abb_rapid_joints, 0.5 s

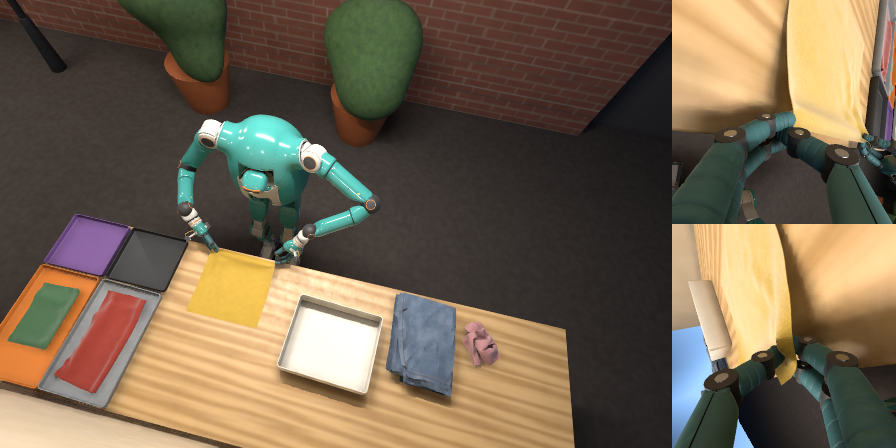R joints 7 37 -13 118 -117 56 -31, 414 -143 839, 47 68 -57, -32 -47 -82, 0, tips 0 -6 146, 12 3 147, -12 1 146. L joints 32 74 -57 127 -141 28 6, 392 164 839, 48 -56 -67, 15 -70 70, 0, tips 0 -1 143, 12 2 144, -12 -1 145. Torso joints 486. Base. Camera 1026 516 2483, -48 -7 -87, -23 97 5
T_ROB_R: MoveAbsJ [7.2,36.7,-12.7,118.3,-116.8,55.8,-31.3], vmax, fine, tool0;
T_ROB_R: g_MoveTo 0.0;
T_ROB_R: Set_thumb [0.0,-6.4,146.0];
T_ROB_R: Set_index [11.5,3.4,146.8];
T_ROB_R: Set_middle [-11.5,0.9,146.4];
T_ROB_L: MoveAbsJ [32.3,73.6,-56.7,127.3,-140.9,28.4,5.8], vmax, fine, tool0;
T_ROB_L: g_MoveTo 0.0;
T_ROB_L: Set_thumb [0.0,-0.6,143.0];
T_ROB_L: Set_index [11.5,2.4,144.4];
T_ROB_L: Set_middle [-11.5,-1.0,144.6];
Set_torso [485.9];
Set_base [0.0,0.0,0.0];

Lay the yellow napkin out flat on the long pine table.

T_ROB_R: MoveAbsJ [4.0,36.8,-12.8,120.6,-117.8,54.8,-31.5], vmax, fine, tool0;
T_ROB_R: Set_thumb [0.0,21.2,128.6];
T_ROB_R: Set_index [11.5,-17.5,135.4];
T_ROB_R: Set_middle [-11.5,-19.1,134.8];
T_ROB_L: MoveAbsJ [27.8,72.8,-55.1,128.9,-145.4,29.2,7.2], vmax, fine, tool0;
T_ROB_L: Set_thumb [0.0,-20.4,129.7];
T_ROB_L: Set_index [11.5,16.7,135.7];
T_ROB_L: Set_middle [-11.5,15.8,134.9];
Set_base [0.2,0.1,0.0];
